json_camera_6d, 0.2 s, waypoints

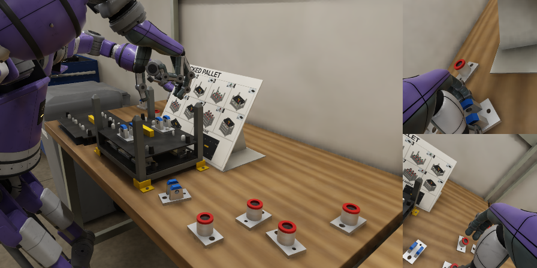R -77 -81 613, -1 94 35, 90 -15 41, 54, tips 15 12 125, 24 81 126, 6 81 126, -10 40 66. L -108 -104 1436, 0 93 36, -99 -6 13, 35, tips 15 -22 124, 23 -73 125, 7 -73 124, -10 -40 65. Base. Camera 451, 0 -93 -36
{"right": {"position": [-0.077, -0.081, 0.613], "rotation": [-0.440, -0.321, 0.838, 0.898, -0.148, 0.415], "gripper": 0.054, "thumb": [0.015, 0.012, 0.125], "index": [0.024, 0.081, 0.126], "middle": [0.006, 0.081, 0.126], "ring": [-0.010, 0.040, 0.066]}, "left": {"position": [-0.108, -0.104, 1.436], "rotation": [-0.145, 0.354, -0.924, -0.989, -0.056, 0.134], "gripper": 0.035, "thumb": [0.015, -0.022, 0.124], "index": [0.023, -0.073, 0.125], "middle": [0.007, -0.073, 0.124], "ring": [-0.010, -0.040, 0.065]}, "base": [0.000, 0.000, 0.000]}

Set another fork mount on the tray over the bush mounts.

{"right": {"position": [-0.077, -0.081, 0.613], "rotation": [-0.444, -0.326, 0.835, 0.896, -0.151, 0.417], "gripper": 0.054, "thumb": [0.015, 0.012, 0.125], "index": [0.024, 0.082, 0.126], "middle": [0.006, 0.082, 0.126], "ring": [-0.010, 0.041, 0.066]}, "left": {"position": [-0.108, -0.107, 1.435], "rotation": [-0.145, 0.349, -0.926, -0.989, -0.056, 0.133], "gripper": 0.019, "thumb": [0.019, -0.060, 0.109], "index": [0.021, -0.051, 0.119], "middle": [0.005, -0.053, 0.117], "ring": [-0.010, -0.040, 0.061]}, "base": [0.000, 0.000, 0.000]}
